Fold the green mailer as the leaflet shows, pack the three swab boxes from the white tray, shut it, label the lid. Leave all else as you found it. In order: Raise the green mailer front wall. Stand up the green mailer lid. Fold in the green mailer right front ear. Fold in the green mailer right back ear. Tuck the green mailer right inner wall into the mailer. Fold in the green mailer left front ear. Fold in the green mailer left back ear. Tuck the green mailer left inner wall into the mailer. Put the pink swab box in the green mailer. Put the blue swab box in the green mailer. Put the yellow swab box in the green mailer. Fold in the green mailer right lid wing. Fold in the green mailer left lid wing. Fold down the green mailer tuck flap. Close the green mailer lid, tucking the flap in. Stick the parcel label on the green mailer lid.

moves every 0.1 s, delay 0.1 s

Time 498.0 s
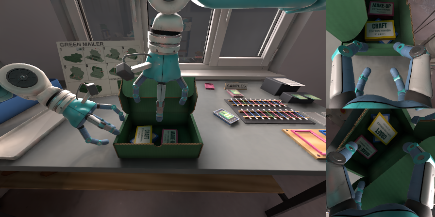C535 R498537314493598516499484599122t500432622i566500623m500568622r434500623e575481298 L463559310571570501550450429067t500541623i539500622m500461623r460500623e375509258 E500535

Rt500478482i525500480m500522481r475500480
Ri512500487r488500487 Li502500503
Rr494500492 Lt500496499
Ri503500496r496500494 Li502500503
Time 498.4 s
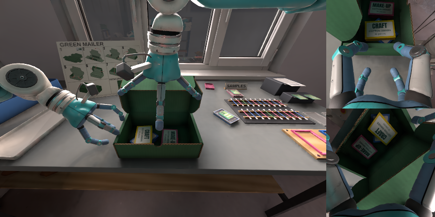C535 R498537314493598516499484599126t500396600i603500602m500603601r397500601e574481298 L463559310571570502550451429067t500541623i539500622m500461623r460500623e375509258 E500535

R500499501
R500494498r496500494 Li502500503
R500488495 Lt500495500i502500503
R500484495500500499500
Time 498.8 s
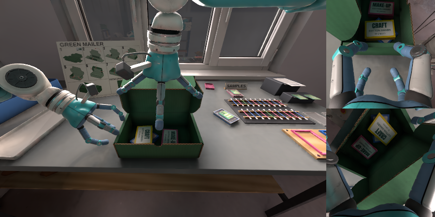C535 R498536314493598516499484599126t500395599i603500601m500604600r395500599e574481298 L463559310571570502551451429067t500541623i541500623m500461623r460500623e375509257 E500535

R499482495500500498500i502500497r498500497 Lt500498500i491500499m500504500r505500500
R498477496500501496500r499500499 Lt500497499i482500497m500509498r510500498
R499473500499501495500 Lm500509499
R499471507499501496500r499500499 Lt500504501i488500499m500496501r496500501
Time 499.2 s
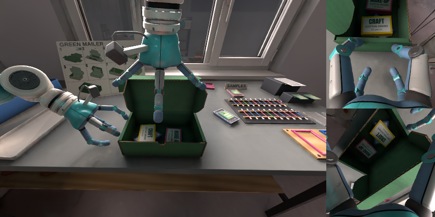C535 R498528312496599517499483599126t500395599i603500602m500604600r396500600e573476299 L463560310570571501550451429059t500536623i551500624m500464623r464500623e376510258 E500535

R500470512t500502502i501500500m500497503r503500503 Lt500505501i487500499r493500501
R501473519t500511509i491500507m500488510r512500510 Li485500499m500493501
R501478525499500500500t500511509i491500507r513500510 Li483500499r497500500
R501481528i492500506m500490507r513500509 Lt500502500i480500498
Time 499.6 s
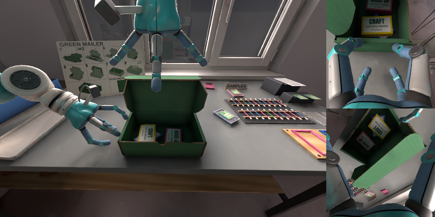C535 R498516317500599516499484599126t500400604i600500604m500600605r401500606e570469300 L463560310570571501550451429063t500538623i551500623m500461623r462500623e376510258 E500535

R500484528t500498496i498500500m500489507r512500508 Li478500498
R500490518500500500500t500498496m500488509r512500509 Lt500503500i477500497
Rt500505502i503500496m500488508r512500508 L499504497498500502500i475500497
R500498500500500500500t500509507i503500496m500487508r512500507 Li473500496
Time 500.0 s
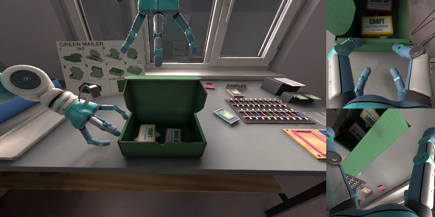C535 R498509328500599514499486599126t500407610i590500614m500586615r416500616e567465299 L463560310570571501550451429064t500538623i550500623m500461623r461500623e376510258 E500535

Rt500512509i506500495m500486506r514500505 Lt500503501i472500496
Rt500512508i515500486m500488504r513500503 Li471500495
Rt500513507m500489502r511500501 Li479500496
R500499499t500511505m500487501r511500500 Lt500499500i506500502
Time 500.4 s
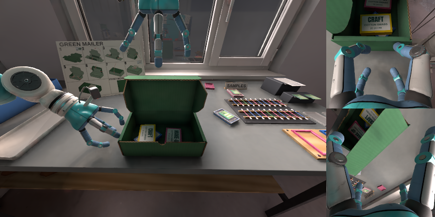C535 R498509328500599514499486599126t500419618i595500610m500571623r431500623e567465299 L463562309569572500551451429067t500541623i528500621m500461623r461500623e376510258 E500535

Rt500509503m500488500r509500500 Lt500499500i515500504
Rt500506501m500495500r503500500 Li516500503
Rt500504500m500497499r503500499
Rt500503500m500498500
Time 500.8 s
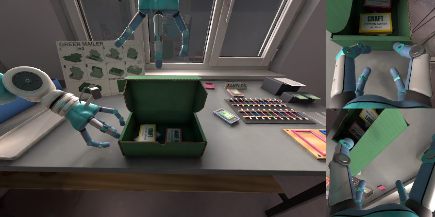C535 R498509328500599514499486599113t500431623i603500602m500558624r442500624e567465299 L463562309569572500551451429066t500540623i535500623m500461623r461500623e376510258 E500535

Rt500504500
Rt500509500r501500500
Rt500509500m500499500
Rt500505500i501500498r501500500
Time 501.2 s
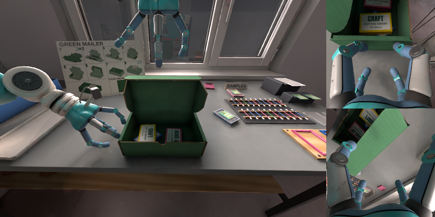C535 R498509328500599514499486599105t500437624i603500602m500556623r444500623e567465299 L463562309569572500551451430066t500540623i539500623m500461623r461500623e376510258 E500535

Rt500502502i494500506m500486500r514500501
Rt500494500i501500500m500499500r500500501
Rt500499499i493500505m500502500r498500500
Rt500502499i494500504
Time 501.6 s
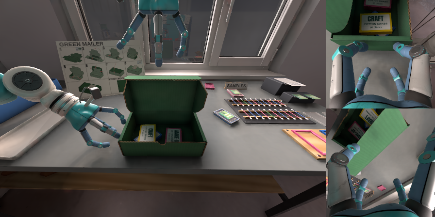C535 R498509328500599514499486599094t500441625i598500607m500549624r451500624e567465299 L463562309569572500551451430066t500540623i539500623m500461623r461500623e376510258 E500535

Rt500505499i490500507
Rt500502500i488500509
Ri488500508r499500500
Rt500498500
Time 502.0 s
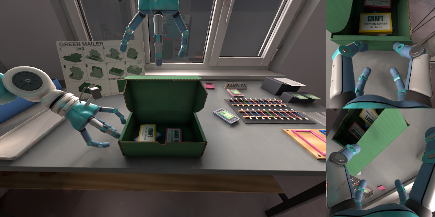C535 R498509328500599514499486599098t500444623i590500613m500555624r445500623e567465299 L463562309569572500551451430066t500540623i539500623m500461623r461500623e376510258 E500535

Ri489500507
Ri487500506
Rt500495500i487500505
Ri487500502
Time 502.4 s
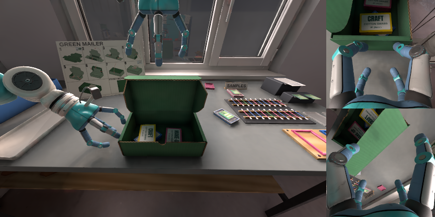C535 R498509328500599514499486599100t500442623i577500621m500555623r444500623e567465299 L463562309569572500551451430066t500540623i539500623m500461623r461500623e376510258 E500535

Ri487500501
Ri489500500
Rt500510501i489500502m500488500r513500500
Rt500526500i470500501m500467496r534500496
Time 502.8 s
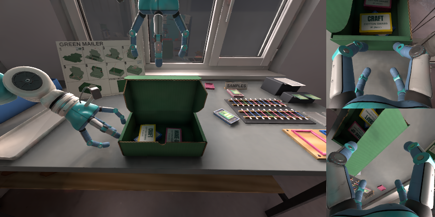C535 R498509328500599514499486599104t500437623i561500624m500555623r444500623e567465299 L463562309569572500551451430066t500540623i539500623m500461623r461500623e376510258 E500535

Rt500505500i498500500m500502500r498500500
R510498498499503504500t500504499i492500498m500494499r506500499 L496495499t500506500i507500500m500493500r493500500
R536497497496509513500t500494499i504500498m500503500r497500500e554511497 L488485497500501502500t500509500i510500500m500490500r490500500
R558497495494514520500t500506499i492500498e582518489 L489477490499501509500t500505500i506500500m500494500r494500500
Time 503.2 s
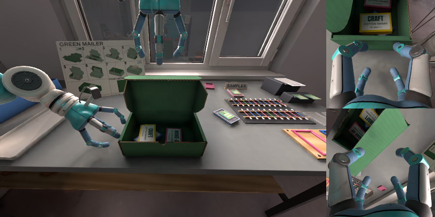C535 R500509328498599514501487599080t500450624i548500625m500544624r457500624e570465299 L463561309569572500551451430068t500541623i540500623m500460623r460500623e376509258 E500535

R566497494493516523500t500510499i496500499e589522477 L506475479498502521500t500510500i510500500m500490500r490500500
R561500494493516524500t500510500i495500500 L520476471498502532500r492500500
R553507496492516527500t500505500i497500500 L527477469498501538500
R546517498489516531500t500507499i487500498m500487498r512500498 L531481471498500537500i503500500
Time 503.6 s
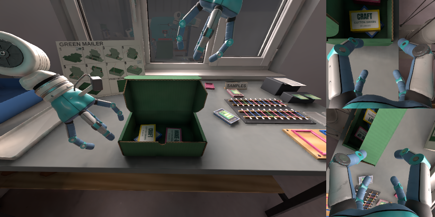C535 R525509326467594508526501596068t500458623i542500623m500540623r460500623e606475291 L463552301545589496562466429090t500552624i551500623m500449624r449500623e376499267 E500535

R539526500487516536500t500501500i498500500m500499500r500500501 L535486478498500529500
R532533501487516539500m500502500 L538493485499500520500
R528536502487516539500m500506501r494500501 L542500491499500510500
R521536502488515537500r497500500 L539509496
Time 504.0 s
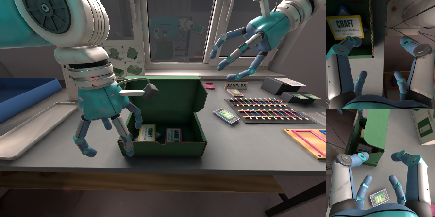C535 R541519326425565506539537584061t500462623i537500623m500536623r463500623e628494268 L477547291501600495570496429095t500554624i554500623m500446623r446500623e404496288 E500535

R507534501491512534500 L523520499
R492531500495508530500i501500500 L509529499
R479527499499505526500 L502533499e503514494
R476522498500504520500 L500532499
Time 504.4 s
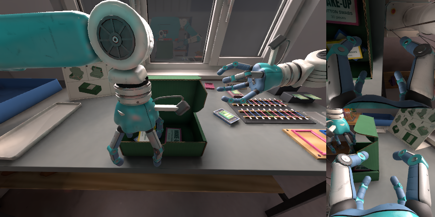C535 R545532327403521515525566571065t500461623i539500623m500540623r460500623e623519252 L488555290499600494571497429095t500555624i554500623m500446623r446500623e416501289 E500535

R486511499500502510500 L500527499
R495501499 L500522499
R499498499 L499517499
L499512499
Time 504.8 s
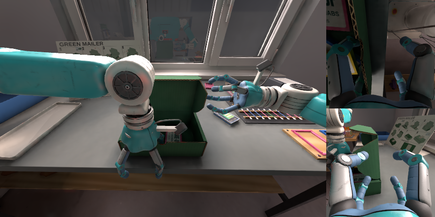C535 R538538327402502519515570570065t500461623i539500623m500540623r460500623e614530249 L488568290499600494571496429095t500555624i554500623m500446623r446500623e417507287 E500535

L499508499
hold
L499507499498501500500i501500501
Lm500500501
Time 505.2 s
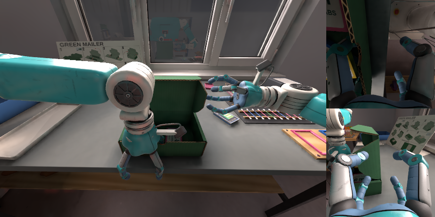C535 R538538327402503519515570570065t500461623i539500623m500540623r460500623e614530249 L489569291500600496571498429095t500555624i553500622m500446623r446500623e417507287 E500535

hold
Li502500502
R501499502
hold
R500499501 Lm500500501
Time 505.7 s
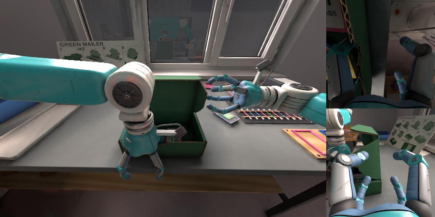C535 R538538327402503519515570570065t500461623i539500623m500540623r460500623e614529249 L489569291500600497571498429096t500554624i553500623m500446623r446500623e417507287 E500535

Li503500501
hold
Li504500501
R492499499501500500500
R483499498503500500500
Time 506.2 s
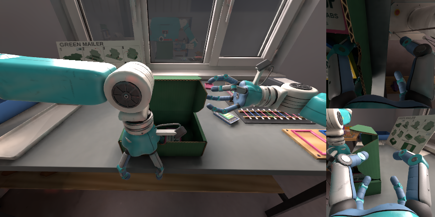C535 R538538328402503519515570570065t500461623i539500623m500540623r460500623e614529249 L489569291500600497571498429096t500554624i553500623m500446623r446500623e417507287 E500535

R479500498 Lm500500501
R480500498502500499500 Li505500500
R480499501
R480499504t500502500i498500500m500497500r503500500 Li506500500
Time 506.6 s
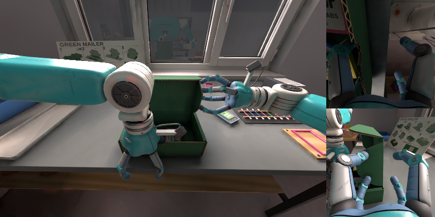C535 R530538326402503519516567572065t500461623i539500623m500540623r460500623e610531250 L489569291500600498571498429096t500554624i553500623m500446623r446500623e417507287 E500535

R486499505t500505499i492500499m500492499r508500499
R493499502t500514497i479500495m500479495r521500495
R496499501t500524492i467500487m500468487r532500487
R497499501t500532484i458500475m500459475r543500474 Li507500500
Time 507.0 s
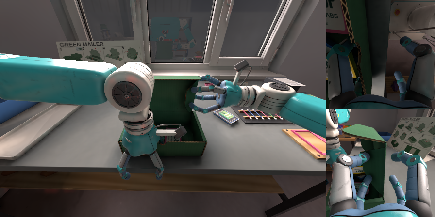C535 R524538328402503518516567573052t500466622i532500622m500532622r467500622e607532252 L489569291500600498570498429095t500554624i553500623m500446623r446500623e417507287 E500535

R497499502t500526487i468500480m500468480r534500479
R497499501t500489507i516500509m500515509r485500508
R497499501t500487509i512500509m500511509r490500508
R496499501t500491506i505500505m500504505r496500505 Li507500500m500500501
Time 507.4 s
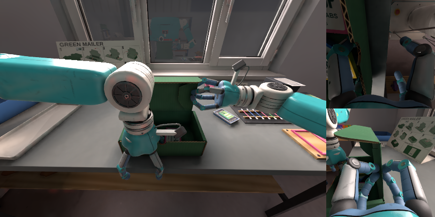C535 R523538328402503519516567573009t500488615i510500615m500511615r488500615e607532253 L488569291500600498571498429095t500554624i554500623m500446623r446500623e417507287 E500535

R497500503t500508497i486500494m500486493r514500494
R498501503t500506497i490500496m500490495r510500496
R498501502t500506498i491500496m500492496r510500496
R498500502t500503500i494500498m500494498r508500497
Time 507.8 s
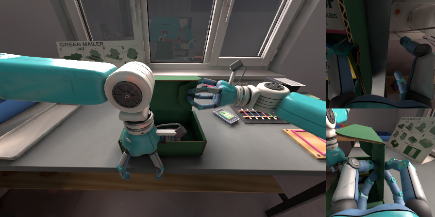C535 R522538329402503519516567573013t500485619i511500618m500512618r486500619e605532254 L489569291500600498570498429095t500554624i554500623m500446623r446500623e417507287 E500535

Rt500504500i493500498m500493498r509500497
Rt500504499i492500497m500492497r509500496
Ri491500495m500491495r511500495
Rt500504498i490500494m500490494r512500494
Rt500503498i490500495m500491495r511500495
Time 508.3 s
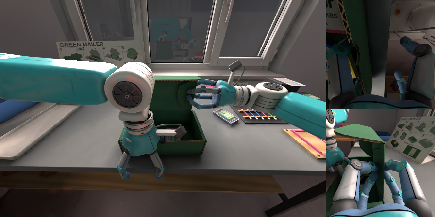C535 R521539329402503518516567573009t500488619i510500619m500511619r487500619e605532254 L489569291500600498570499429095t500554624i555500623m500446623r446500623e417507287 E500535

Rt500501499i496500498m500496498r505500498
Rt500499500i501500500m500501500r499500500
Rt500498500i502500500m500502500r498500500
Rt500498500i502500500m500502500
Rr498500500
Rt500497501i502500500m500503500r497500500
R500499500t500484503i517500502m500516502r485500502
